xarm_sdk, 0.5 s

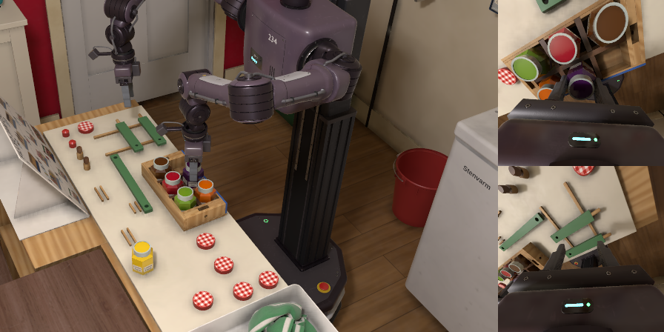R 396 -329 137, 0 18 -98, -49 -86 -16, 62. L 357 18 95, 0 0 -100, -50 -87 0, 50. Base. Camera 1030 1237 1280, -44 -63 -64, -85 53 7
right.set_servo_cartesian([396.1, -328.9, 136.8, -171.0, 4.9, -28.8])
right.set_gripper_position(475)
left.set_servo_cartesian([357.0, 18.2, 95.3, 179.9, 0.1, -29.7])
left.set_gripper_position(390)
base.move(0.0, 0.0, 0.0)

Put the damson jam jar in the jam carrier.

right.set_servo_cartesian([396.1, -328.7, 136.9, -171.1, 4.9, -28.8])
left.set_servo_cartesian([357.0, 17.5, 76.4, 179.9, 0.0, -29.7])
left.set_gripper_position(315)
base.move(0.1, 0.0, 0.0)
